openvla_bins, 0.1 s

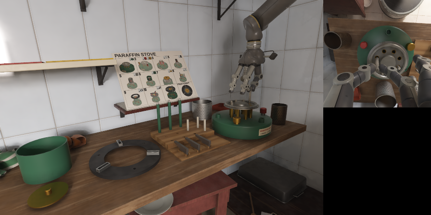R 422 -97 848, 6 97 25, -87 17 -46, 5, tips 0 -15 175, 30 95 176, 0 13 177, -30 95 177. Base. Camera 355, -6 -97 -25

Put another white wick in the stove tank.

128 130 129 128 128 128 0 128 128 128 128 128 128 128 128 128 128 128 128 128 128 128
